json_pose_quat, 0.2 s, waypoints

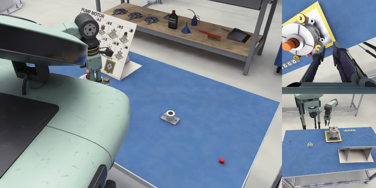R 555 98 192, 1 1 -100, -69 -72 -1, 22. Base. Camera -195 -334 796, 76 24 -61, 30 -95 0
{"arm": {"position": [0.555, 0.098, 0.192], "rotation": [0.004, -0.928, 0.373, -0.002], "gripper": 0.022}, "base": [0.000, 0.000, 0.000]}

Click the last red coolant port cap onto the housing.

{"arm": {"position": [0.542, -0.004, 0.174], "rotation": [-0.002, -0.883, 0.470, 0.000]}, "base": [0.000, 0.000, 0.001]}
